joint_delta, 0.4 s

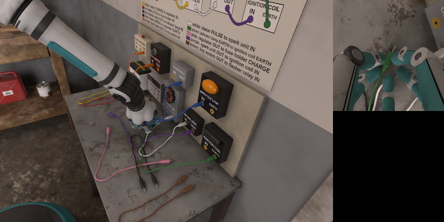R joints 32 30 105 45 32 22, 626 -241 39, 48 15 -86, 3 -99 -15, 25, tips 0 -21 146, 19 -6 146, 12 16 147, -12 17 147, -19 -6 147. Torso joints 563. Base. Camera 216 -711 553, 59 55 -59, 71 -70 5

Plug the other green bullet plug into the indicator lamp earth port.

R498523462447533521501t500500500i500500500m500500500r500500500l500500500 B500500500
